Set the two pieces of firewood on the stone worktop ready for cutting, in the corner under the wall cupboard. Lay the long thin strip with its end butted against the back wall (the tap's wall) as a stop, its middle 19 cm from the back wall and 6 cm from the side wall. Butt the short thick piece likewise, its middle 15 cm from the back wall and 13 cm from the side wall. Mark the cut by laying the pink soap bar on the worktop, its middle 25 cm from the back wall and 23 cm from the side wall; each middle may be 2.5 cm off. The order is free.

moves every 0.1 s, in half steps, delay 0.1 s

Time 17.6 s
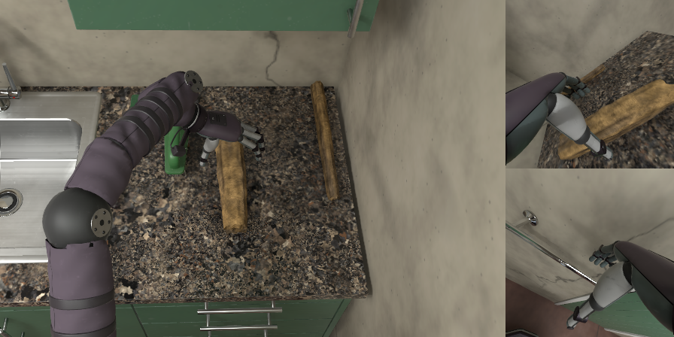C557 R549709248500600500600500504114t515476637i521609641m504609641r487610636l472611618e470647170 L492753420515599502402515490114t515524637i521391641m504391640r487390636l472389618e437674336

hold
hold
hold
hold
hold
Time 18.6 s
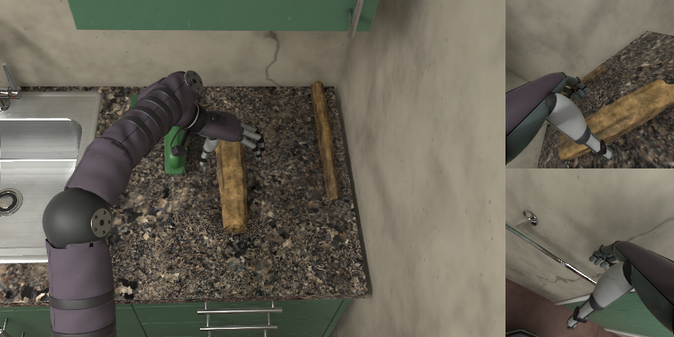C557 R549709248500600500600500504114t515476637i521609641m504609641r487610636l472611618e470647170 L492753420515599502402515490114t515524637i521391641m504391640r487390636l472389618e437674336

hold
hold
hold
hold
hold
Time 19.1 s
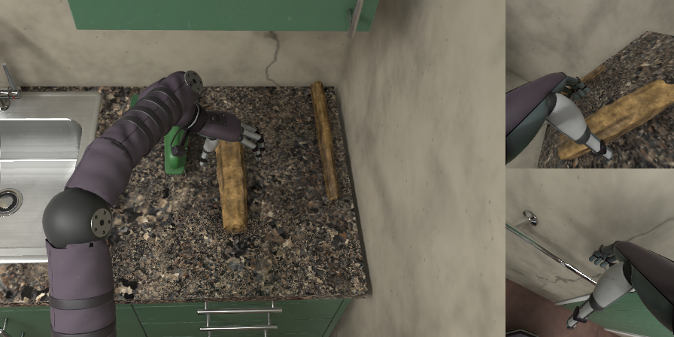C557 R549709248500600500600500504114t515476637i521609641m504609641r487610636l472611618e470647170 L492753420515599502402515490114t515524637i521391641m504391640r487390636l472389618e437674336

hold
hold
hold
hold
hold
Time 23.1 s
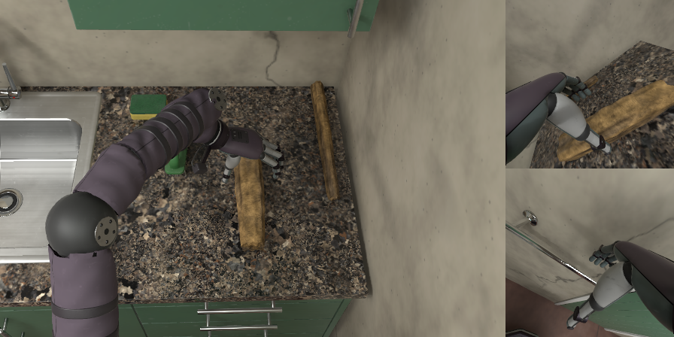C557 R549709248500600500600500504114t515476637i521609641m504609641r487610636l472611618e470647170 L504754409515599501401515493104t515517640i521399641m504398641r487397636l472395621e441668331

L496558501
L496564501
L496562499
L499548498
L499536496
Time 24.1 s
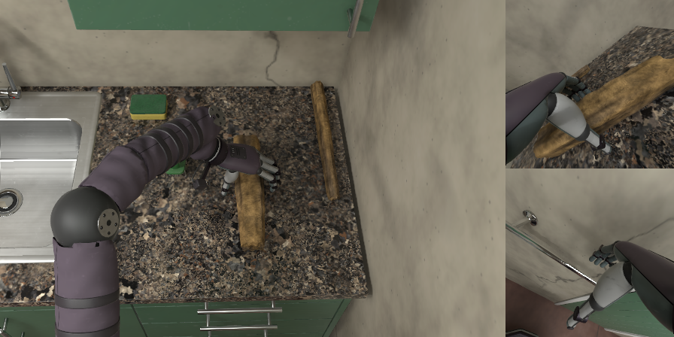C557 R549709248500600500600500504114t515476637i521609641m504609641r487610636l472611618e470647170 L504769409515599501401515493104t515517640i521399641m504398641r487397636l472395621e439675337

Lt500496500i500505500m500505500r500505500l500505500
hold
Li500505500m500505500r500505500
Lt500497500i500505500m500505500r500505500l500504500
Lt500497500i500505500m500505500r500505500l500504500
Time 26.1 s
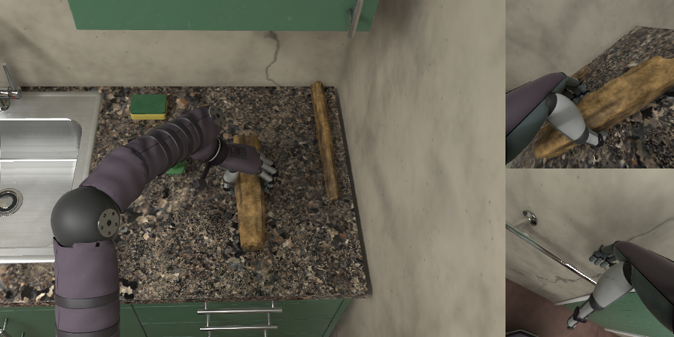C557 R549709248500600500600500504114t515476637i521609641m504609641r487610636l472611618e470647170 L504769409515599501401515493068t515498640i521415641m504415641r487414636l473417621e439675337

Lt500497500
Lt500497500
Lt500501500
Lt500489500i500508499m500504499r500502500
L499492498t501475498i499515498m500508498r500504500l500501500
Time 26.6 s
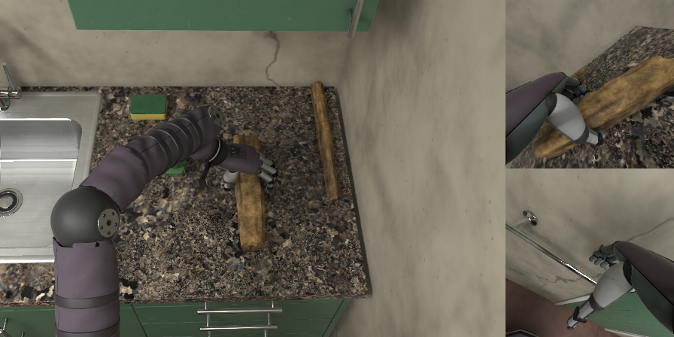C557 R549709248500600500600500504114t515476637i521609641m504609641r487610636l472611618e470647170 L504769409515599501401515493067t515497640i521415641m504415641r487414636l473416621e439675337

L499480498t502465495i499520497m500511498r500505499l500502500
L500462500r500506499
L505442506t502466494i499520497m500511498
L506432508t501466494l500502500
L507432511
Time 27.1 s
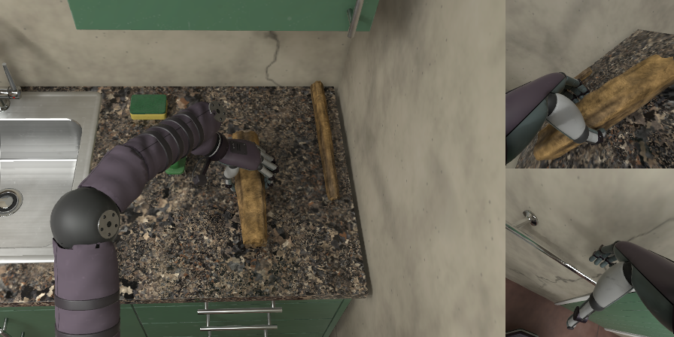C557 R549709248500600500600500504114t515476637i521609641m504609641r487610636l472611618e470647170 L504764410515599501401515493062t517494640i521417641m504417640r487416636l473418621e440673335

L504446507t500466494r501505500
hold
hold
L498490499
Lt499466493i500520496
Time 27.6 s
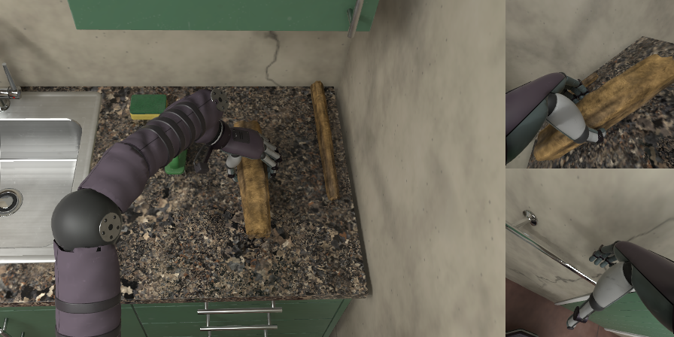C557 R549709248500600500600500504114t515476637i521609641m504609641r487610636l472611618e470647170 L505757411515599501401515493062t517494640i520417641m504417640r487416636l473418621e441671334

hold
L501494498
L511494505
L529494515
L559494534500502500500e520544537
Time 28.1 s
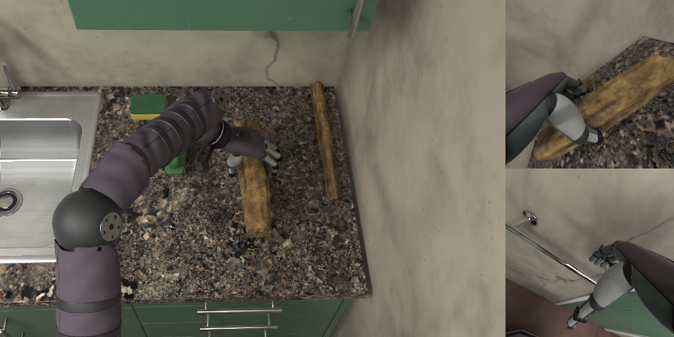C557 R549709248500600500600500504114t515476637i521609641m504609641r487610636l472611618e470647170 L506757412515599501401515493062t516494640i521417640m504417640r487416636l473418621e441672334

L585492551500504500500
L606494563t498466494i500519497m501510498
L617494569502504499500
L615504568502504499500
L604516565
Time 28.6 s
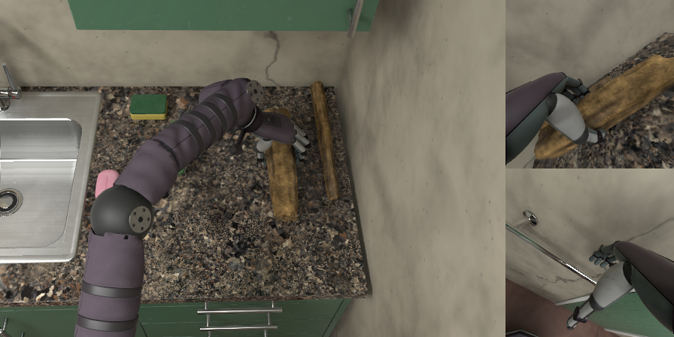C557 R549709248500600500600500504114t515476637i521609641m504609641r487610636l472611618e470647170 L525757424515599500401515495062t515494640i521418641m504417640r488416636l473418621e450685344

L574540554
L543558544504500499500
L518556545515498500500
L503540551527496500500
L499520558539494501500
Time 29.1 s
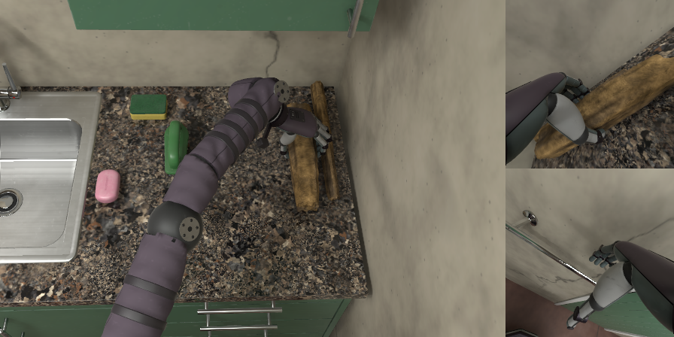C557 R549709248500600500600500504114t515476637i521609641m504609641r487610636l472611618e470647170 L537767435515599504401515497062t515494640i521418641m504417640r488416636l473418621e469708351

L496506561548494502500
L495500565550492500500
L494496567552492501500l500502500
L495496565548492500500
L496496561542494500500
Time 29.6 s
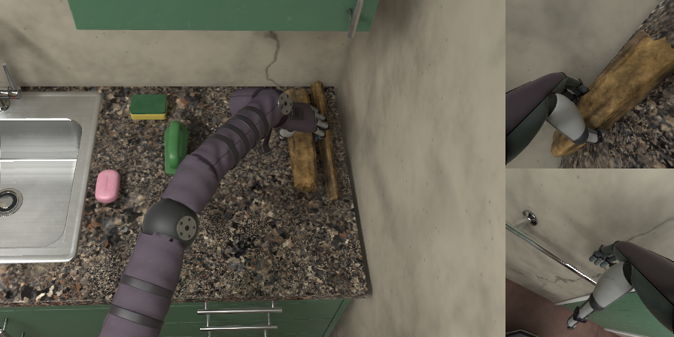C557 R549709248500600500600500504114t515476637i521609641m504609641r487610636l472611618e470647170 L537769450513593535401515496062t515494640i522418640m504416641r488415637l473420621e467706351

L496494553529496500500
L497494545l500499500
L500492535508500500500e538568505
L498494527
L495496515
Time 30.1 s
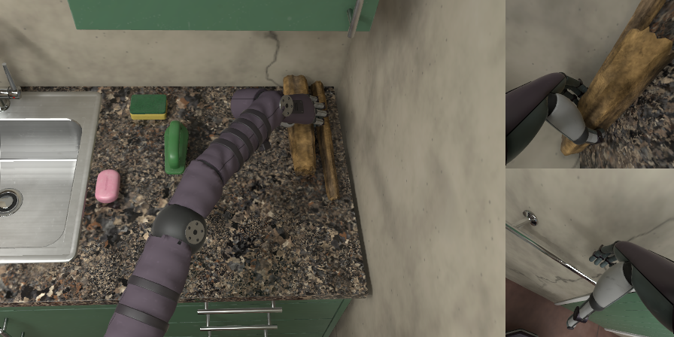C557 R549709248500600500600500504114t515476637i521609641m504609641r487610636l472611618e470647170 L537769462511587549401515497062t515494640i522418640m505416641r488416636l473420621e470713352

hold
hold
hold
hold
L496498499t499474496i498514498m500509498r500504499
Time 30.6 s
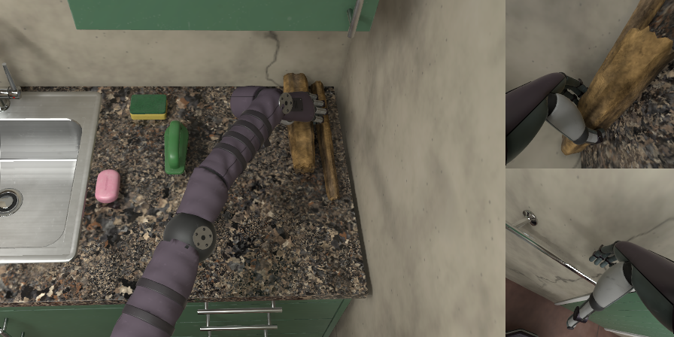C557 R549709248500600500600500504114t515476637i521609641m504609641r487610636l472611618e470647170 L537769463512586549401515497062t515494640i522418640m505416641r488416636l473420621e475719351

Lt500491500i499505500m500503500r500501500
Lt500501500i500499500m500499500r500499500l500499500
L496496499t500503500i501497500m500497500r500496500l500496500
Lt499504500i500495500m500495500r500494500l500494500
Lt499513500i499490500m499490499r500491500l500490500
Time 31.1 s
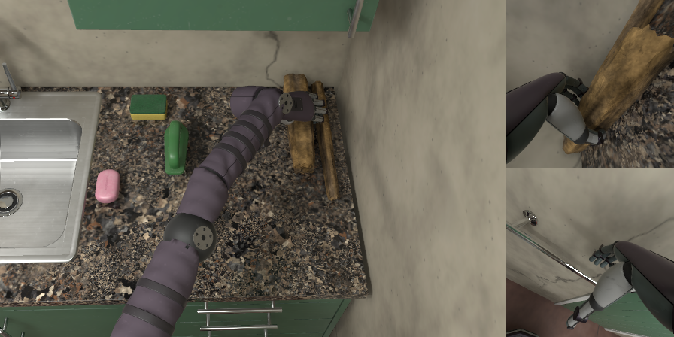C557 R549709248500600500600500504114t515476637i521609641m504609641r487610636l472611618e470647170 L537769463511586550401515497067t516496640i523415641m505413641r488414636l473417621e475719351

Lt499511500i499491500r500495500l500491500
Li499497499m499497499l500492500
L497496495i500502500m500503500
L497484495
L495466494i500501500
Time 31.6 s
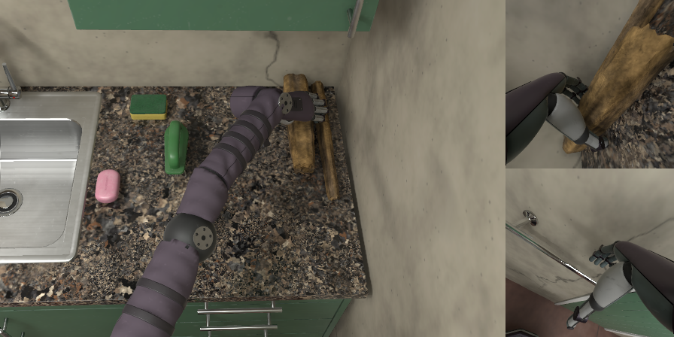C557 R549709248500600500600500504114t515476637i521609641m504609641r487610636l472611618e470647170 L537769463511586549401515497085t515508640i521408640m504407640r488408636l473406621e475719351

L492444493t500499500
L491428489
L482428478
L471440466e436392489
L457452456e431384481
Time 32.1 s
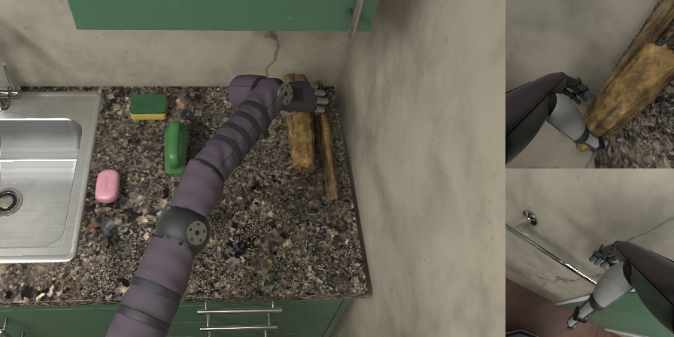C557 R549709248500600500600500504114t515476637i521609641m504609641r487610636l472611618e470647170 L535758462512586550401515497083t515507640i521409640m504408641r488408636l473405621e472712351

L443458441e429374466
L425458423e419366450
L409460408e412366438
L399468400
L394478401
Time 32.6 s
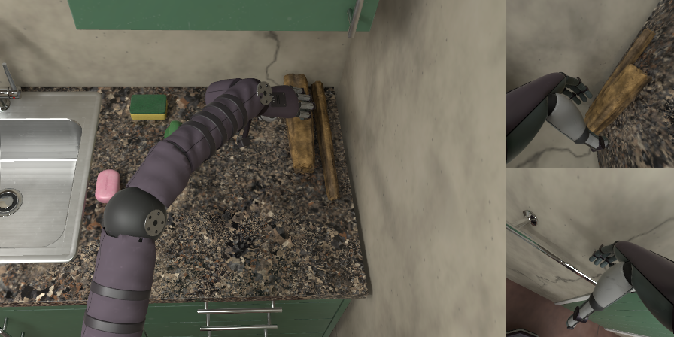C557 R549709248500600500600500504114t515476637i521609641m504609641r487610636l472611618e470647170 L522749448512586550401515497083t515507640i521409640m504408641r488408636l473405621e455685343

L391484404
L387492410
L384498413
L383504417
L383506419
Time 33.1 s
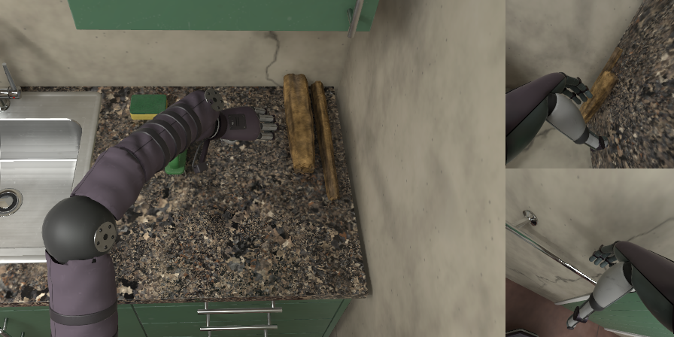C557 R549709248500600500600500504114t515476637i521609641m504609641r487610636l472611618e470647170 L499747430511586550401515496083t515507640i521409640m504408641r488408636l473405621e441666328

L383506419e503452434
L383504419e515458438
L381502422496502499500
L380502428494502500500m500501500r500501500l500501500
L372508438489502501500t500498500i500503500
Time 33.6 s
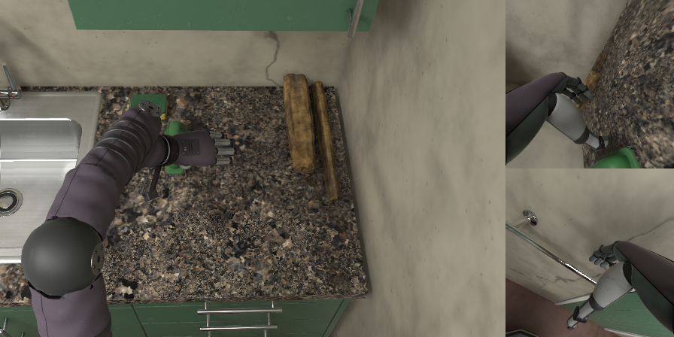C557 R549709248500600500600500504114t515476637i521609641m504609641r487610636l472611618e470647170 L475748414511586550401515496083t515507640i521409640m504408641r488408636l473405621e441656314

L369512450483502501500t500500499i500501501
L366518466476502503500t500497500i500503500m500501499r500501500
L363522482467504505500t500500499i500501500m500501500
L363528498460504507500t500499500m500501500r500502500l500501500e461542566
L361532510456502508500t500499500m500502500r500502500
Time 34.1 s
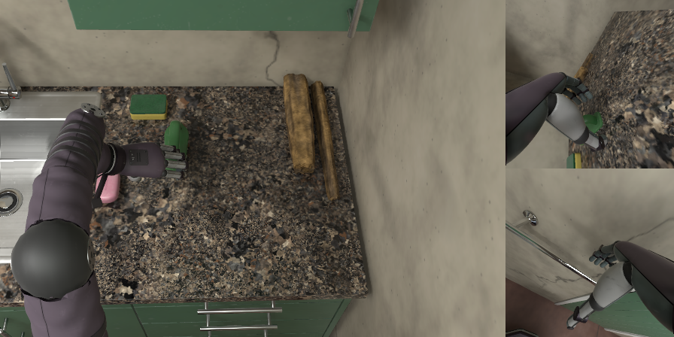C557 R549709248500600500600500504114t515476637i521609641m504609641r487610636l472611618e470647170 L448752405510592537401513496079t515505639i521412640m504410640r488409636l473406621e438655313

L367534518454502507500t500496501i500502500m500501500l500502500
L372534524454502507500t500499500i500501500m500501500r500501500
L393530522460500507500m500501500r500501500
L420524516469500505500
L452514508480500504500
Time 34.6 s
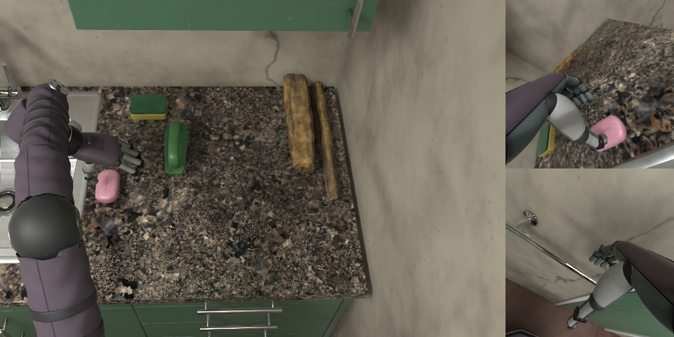C557 R549708248500600500600500504114t515476637i521609641m504609641r487610636l472611618e470647170 L423759408506600507400507494076t515503640i521413640m504412640r488411636l473408621e428669330

hold
L492500500
hold
L499498498
hold
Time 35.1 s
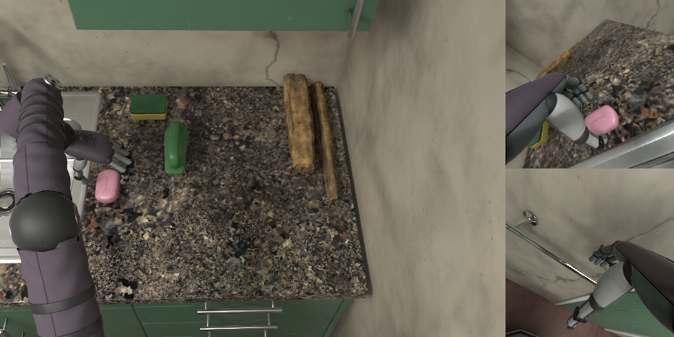C557 R549709248500600500600500504114t515476637i521609641m504609641r487610636l472611618e470647170 L418760408505600500400505494076t515504639i521413640m504412640r488411636l473408621e425675335

hold
hold
L501500498
hold
hold
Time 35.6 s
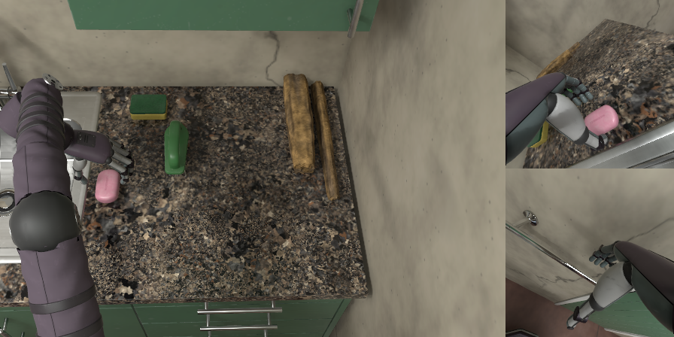C557 R549709248500600500600500504114t515476637i521609641m504609641r487610636l472611618e470647170 L418761408505600500400505494076t515504639i521413640m504412640r488411636l473408621e425675335

hold
L502508499
L502520499500502500500
L503538497
L503548497500504500500
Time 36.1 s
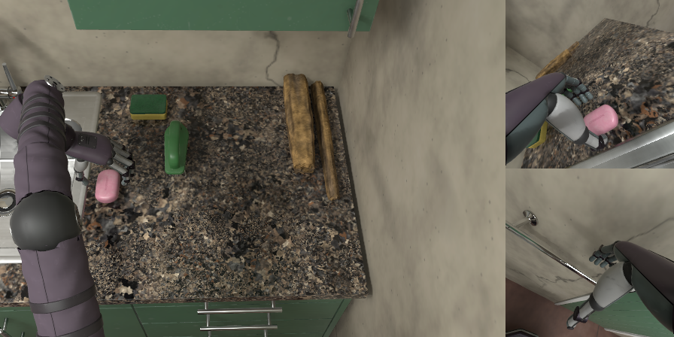C557 R549709248500600500600500504114t515476637i521609641m504609641r487610636l472611618e470647170 L419763408505600500400505494076t515504639i521413640m504412640r488411636l473408621e425675335

L501546498
L501536498
L499522498
hold
hold
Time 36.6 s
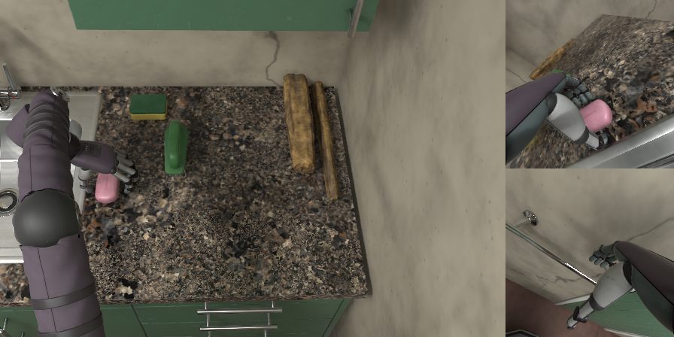C557 R549709248500600500600500504114t515476637i521609641m504609641r487610636l472611618e470647170 L419771408505600500400505496076t515504639i521413640m504412640r488411636l473408621e424678337

hold
hold
L501498498t500495500i500505500m500505500r500505500l500504500
hold
Li500505500m500505500r500505500l500504500
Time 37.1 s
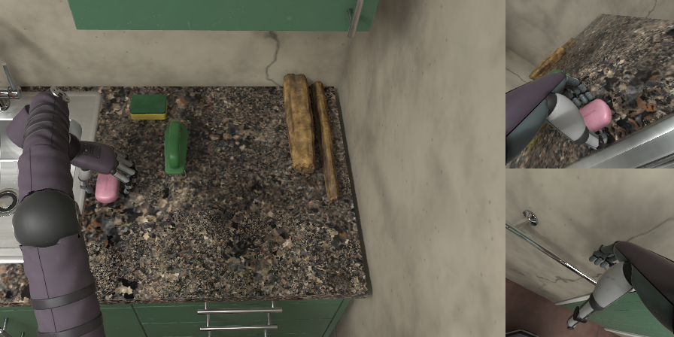C557 R549708248500600500600500504114t515476637i521609641m504609641r487610636l472611618e470647170 L419771408505600500400505496072t515502639i521415640m504415640r488414636l473411621e424679338

Lt500496500i500505500m500505500r500505500l500504500
Li500505500m500505500r500505500l500504500
Lt500497500i500505500m500505500r500505500l500504500
Lt500497500i500505500m500505500r500505500l500504500
Lt500497500i500505500m500505500r500505500l500504500
